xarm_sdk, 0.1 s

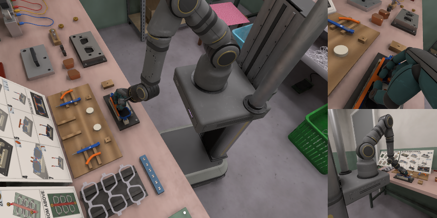R 435 -39 838, 42 11 -90, 17 -98 -4, 4, tips 16 26 90, 16 47 92, 5 38 53. Base. Camera 461 498 1580, -23 -52 -82, -95 29 9
arm.set_servo_cartesian([435.1, -39.4, 837.9, -177.1, -25.7, 8.7])
arm.set_gripper_position(38)
arm.move_thumb(15.9, 26.4, 90.1)
arm.move_index(16.0, 46.9, 91.7)
arm.move_middle(5.3, 38.3, 52.9)
base.move(0.0, 0.0, 0.0)

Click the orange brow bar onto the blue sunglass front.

arm.set_servo_cartesian([433.7, -39.8, 839.7, -176.8, -25.5, 8.6])
arm.set_gripper_position(1)
arm.move_thumb(16.6, 45.3, 81.1)
arm.move_index(18.9, 31.0, 80.7)
base.move(0.1, 0.2, 0.0)
